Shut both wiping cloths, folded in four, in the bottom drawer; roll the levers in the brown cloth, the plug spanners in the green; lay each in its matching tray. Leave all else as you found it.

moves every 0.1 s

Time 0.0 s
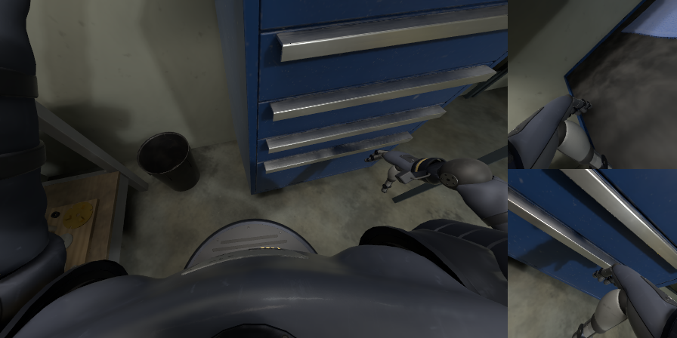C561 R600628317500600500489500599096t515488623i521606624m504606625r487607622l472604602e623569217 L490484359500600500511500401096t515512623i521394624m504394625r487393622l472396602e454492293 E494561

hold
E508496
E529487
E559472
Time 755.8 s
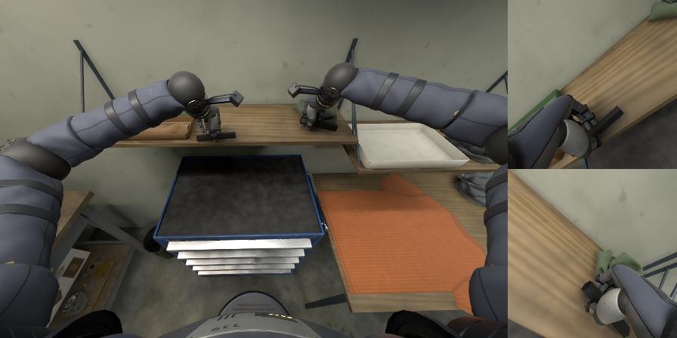C548 R543586380504600501500499600000t516539622i521553623m504555623r488558621l472559609e600538300 L462585366499600501501501400015t516470624i521439626m504440625r487443622l472443609e392555305 E500549

R500502500t500512496i499492498m500497500r500499500l502498500
Lt499477492i499514495r501503499
R500502500t500513495
hold
hold
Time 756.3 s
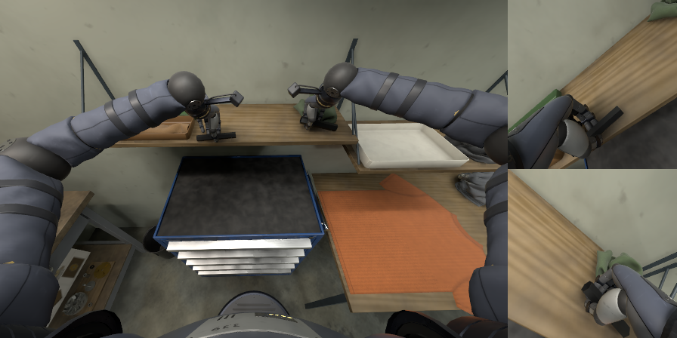C548 R542586380504600501500499600000t516539622i520553624m504553624r488558621l473559609e600538300 L462585366499600501501501400015t516470624i520439626m504440625r488443622l472443609e392555305 E500549

R500501500
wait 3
Rt499513496i500491497m500498499r500499500l502497499 Lt498478492m500505498
hold
hold
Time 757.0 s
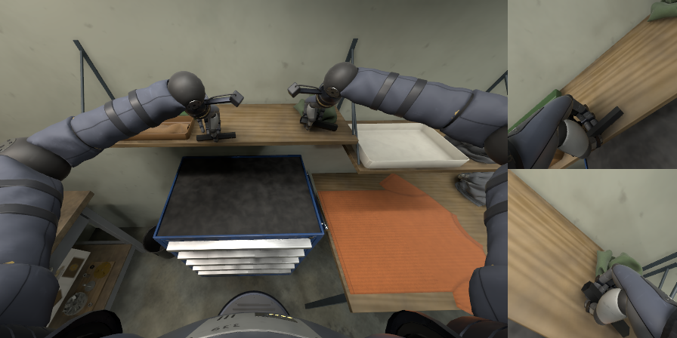C548 R542586380504600501500499600000t515538622i521553624m504553623r488558621l473559609e600538300 L462585366499600501501501400015t516470624i520439626m504440625r488443622l472443609e392555305 E500549

hold
R500500500 L499500500
R500498500501500500500 L499498500501500500500
R500495499 L499495500
R500492498501500500500 L500492499502500499500
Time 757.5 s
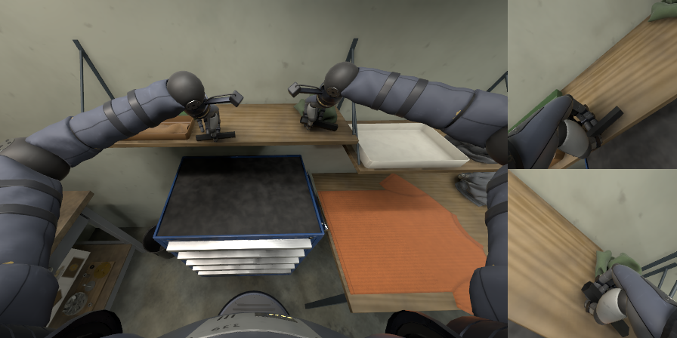C548 R543585380504600502500498600000t515539623i521553624m504553623r488558621l473559609e601538299 L462585366499600501501501400015t515470624i520439626m504440625r488443622l472443609e392554305 E500549

R500491498502500500500m500498498r500498499l501498499 L501490499
R500492498 L501491499
R500493498 L501493499501501500500
R500495499501500500500 L500495500
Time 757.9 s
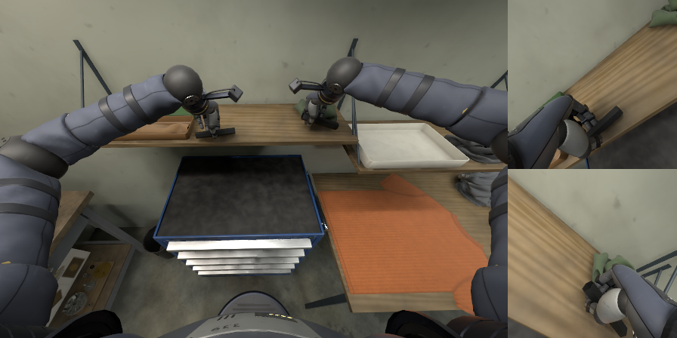C548 R542582379504600503500497600000t515539622i521553624m504553623r488557621l473558608e601537299 L462582366500600503501503400015t515469624i520439626m504440625r488443622l472443609e391553305 E500549

hold
Lt497478492i500513495r500504498
L500499499
hold
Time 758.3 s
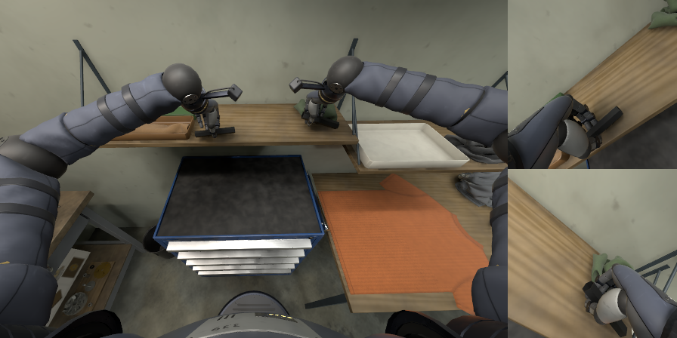C548 R542581379504600504500496600000t515539622i521553624m504553623r488558621l473558608e602537299 L462581366500600503500503400015t515470624i521440625m504440625r487442622l472443609e391553304 E500549

hold
hold
Rt500512496i499493497r500497499
hold
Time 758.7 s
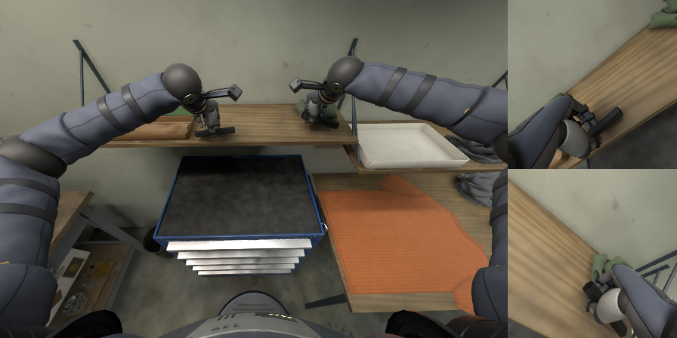C548 R542581379504600504500496600000t515539622i521553624m504553623r488557621l473558608e602537299 L462581366500600504500504400015t514470624i521440625m504440625r487442621l472443609e391553305 E500549

hold
R499493494501498499500
R497486488503497499500
R494483480505496499500
